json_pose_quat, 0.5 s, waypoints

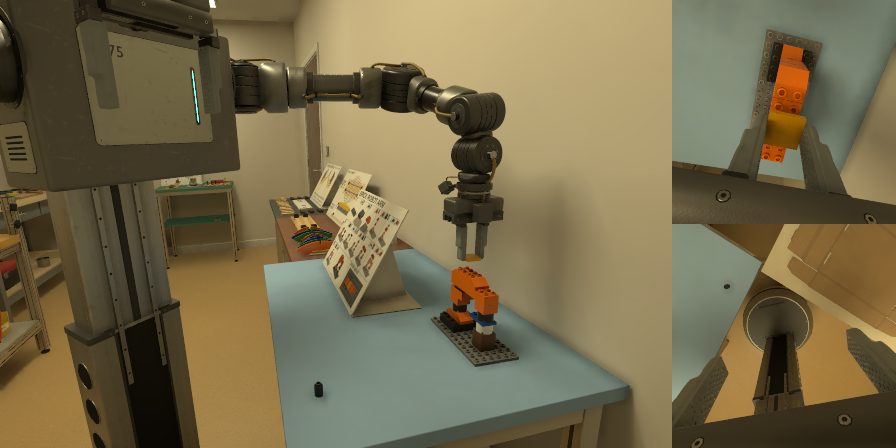R 363 -132 487, 0 0 -100, 0 -100 0, 110. L 578 386 192, 0 0 -100, 72 70 0, 31. Camera 739 -378 439, -53 81 -23, 84 54 -3
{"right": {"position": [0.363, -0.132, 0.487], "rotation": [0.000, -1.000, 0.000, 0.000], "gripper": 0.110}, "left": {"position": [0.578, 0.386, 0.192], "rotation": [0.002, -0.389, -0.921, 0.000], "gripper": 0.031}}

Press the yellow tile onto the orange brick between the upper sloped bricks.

{"left": {"position": [0.578, 0.387, 0.164], "rotation": [0.002, -0.389, -0.921, -0.003], "gripper": 0.020}}
